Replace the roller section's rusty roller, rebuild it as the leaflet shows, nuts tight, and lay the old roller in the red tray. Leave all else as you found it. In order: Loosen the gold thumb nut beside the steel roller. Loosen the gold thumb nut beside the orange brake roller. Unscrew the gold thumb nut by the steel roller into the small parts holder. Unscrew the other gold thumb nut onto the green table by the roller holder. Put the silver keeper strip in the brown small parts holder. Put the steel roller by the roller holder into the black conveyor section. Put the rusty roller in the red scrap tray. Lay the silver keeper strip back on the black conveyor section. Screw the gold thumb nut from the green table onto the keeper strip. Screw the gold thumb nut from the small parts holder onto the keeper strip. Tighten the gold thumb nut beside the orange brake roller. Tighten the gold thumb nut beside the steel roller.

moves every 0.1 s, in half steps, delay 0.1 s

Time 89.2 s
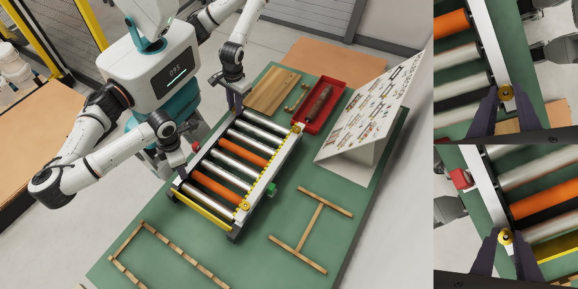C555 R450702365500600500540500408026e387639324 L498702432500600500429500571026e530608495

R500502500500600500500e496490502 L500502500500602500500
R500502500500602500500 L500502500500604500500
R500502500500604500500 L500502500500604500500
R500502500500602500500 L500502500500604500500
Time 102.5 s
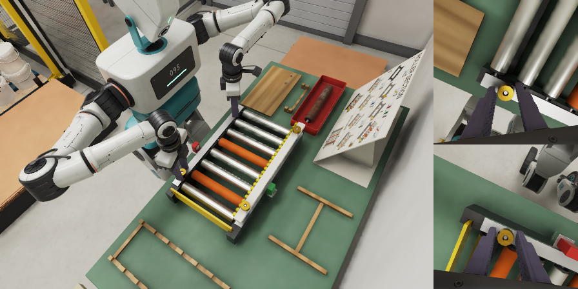C555 R450703365500600500523500597035e386631326 L498703432500600500509500400034e540631494

R500500500500398500500 L500500500500396500500
R500500500500398500500e499504499 L500500500500396500500e493480504
R500500500501398501500 L500500500500396500500
R500500500501398501500 L500498500500396500500
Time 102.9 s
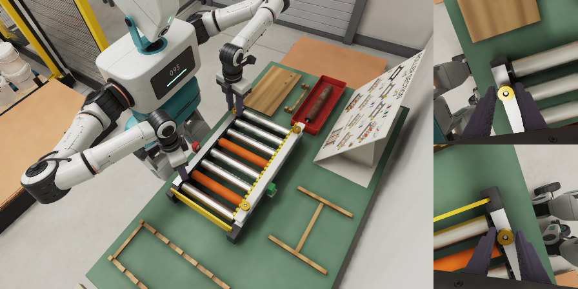C555 R450703365500600500447501585035e386633325 L498703432500600501578500437034e539627494

R500502500500398500500e500506497 L500500500499398501500e492482503
R500500500500398500500 L500500500500398500500
R500500500500398500500 L500500500500396500500
R500500500500398500500e499504499 L500500500500396500500
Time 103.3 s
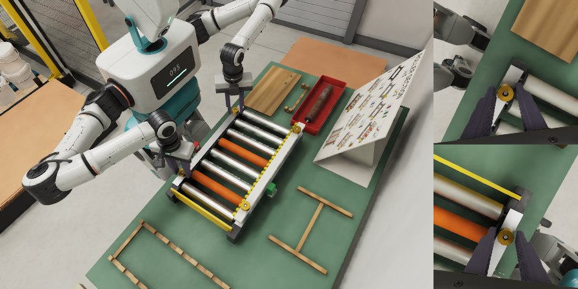C555 R450703365500600500402500522035e387634325 L498703432500600501599500511034e538623495

R500500500500398500500 L500500500500396500500
R500500500500398500500 L500500500500396500500e487474499
R500500500500398500500 L500500500500396500500
R500500500500398500500 L500498500501396499500
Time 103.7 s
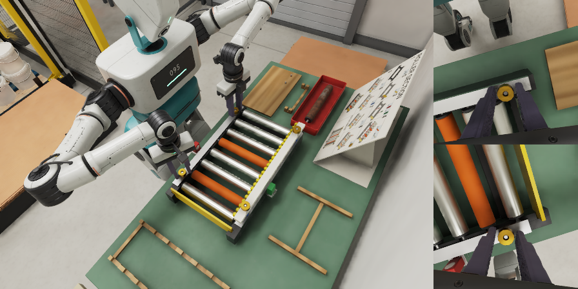C555 R450703365500600500416500447035e386636324 L498703432499600500561500580034e536618495

R500500500499398501500e504504498 L500500500500398500500
R500500500499400501500 L500500500500398500500
R500500500500400500500 L500500500500396500500e483470498
R500500500500398500500 L500500500500396500500
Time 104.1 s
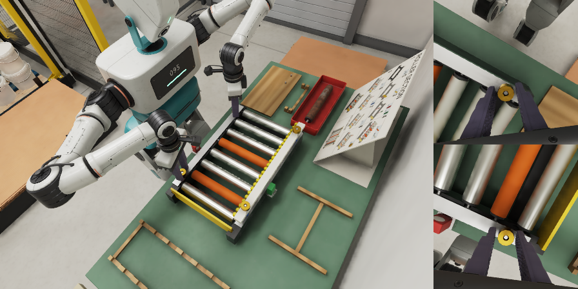C555 R450703365500600500478500403035e387638324 L498703432500600500486500599034e533614495

R500500500500404500500e499502499 L500500500500404500500
R500500500500442500500 L500500500500440500500
R500500500500480500500
hold
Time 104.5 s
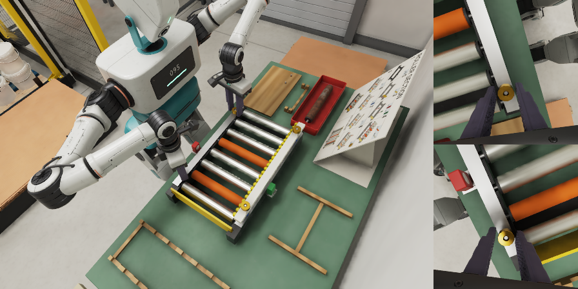C555 R450703365500600500541500409035e387638324 L498703432500600499428500569034e530608495

R500500500
R500500500500502500465 L500500500500500500465
hold
hold
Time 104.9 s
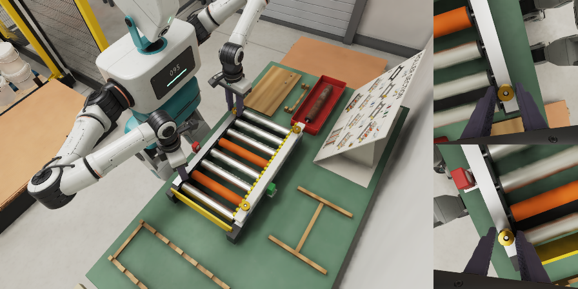C555 R450703365500600500542500409035e387639324 L498703432500600499427500568034e530608495

hold
hold
hold
R499500501500506500500 L500500500500508500500
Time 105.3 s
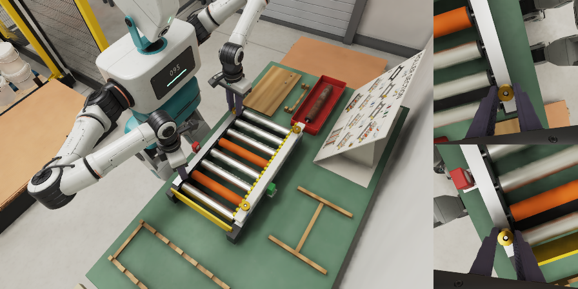C555 R450703365500600500542500409026e387639324 L498703432500600499427500568027e530608495

R499500501500544500500 L500500500500546500500
R499500501500582500500 L500500500500584500500
R499500501500600500500e500488503 L500500500500600500500
R499500501500604500500 L500500500500602500500
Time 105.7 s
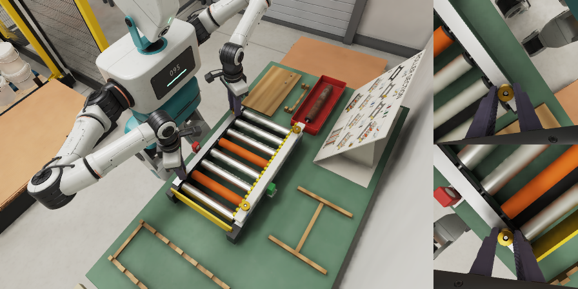C555 R450703365500600500501500400026e387638324 L498703432500600500463500593027e532611495

R499500501500602500500 L500500500500604500500e510520498
R499500501501602501500 L500500500500604500500
R499500501501602501500 L500500500500604500500
R499500501500602500500e499490501 L500500500500604500500
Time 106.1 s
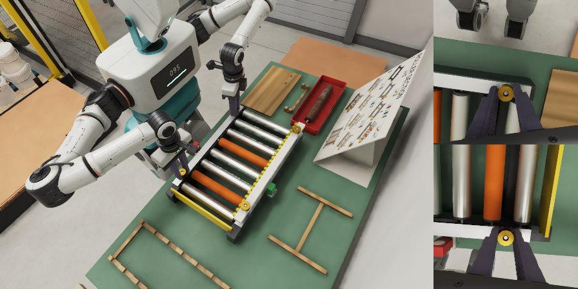C555 R450703365500600500429500429026e387637324 L498703432499600500541500591027e535616495

R499500501500602500500 L500500500500604500500
R500500503500602500500 L500500500499604499500
R500500503501602499500e499492501 L500500500499602499500e506516500
R499500501501602499500 L500500500500604500500
